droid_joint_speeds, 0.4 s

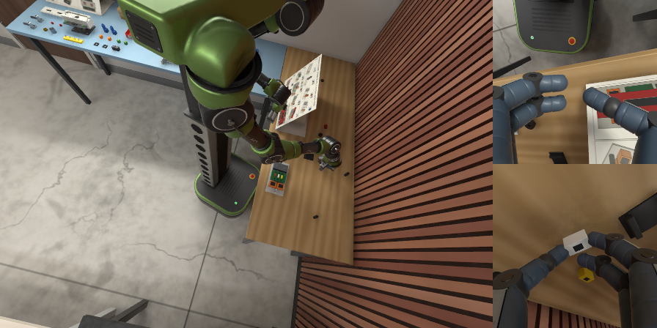R joints -46 24 55 -32 -54 -98, 508 194 39, 0 27 -96, -96 28 8, 13, tips 0 -15 144, 12 21 147, -12 9 144. L joints -2 -54 132 -31 -80 -84, 118 255 96, -3 -16 -99, 3 99 -16, 14, tips 0 16 129, 12 -15 131, -12 -15 130. Torso joints 768. Base. Camera 254 -494 1069, -11 39 -91, 86 50 11

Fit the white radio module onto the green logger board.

[0.00, -0.01, 0.03, 0.01, -0.02, -0.01, 1.00, 0.000, 0.000, 0.000, 0.000, -0.005, -0.001, 0.000, 0.000, 0.000, 0.00, 0.00, 0.00, 0.00, 0.00, 0.00, 0.89, 0.000, 0.000, 0.000, 0.000, 0.000, 0.000, 0.000, 0.000, 0.000, 0.000, 0.000, 0.000, 0.000]
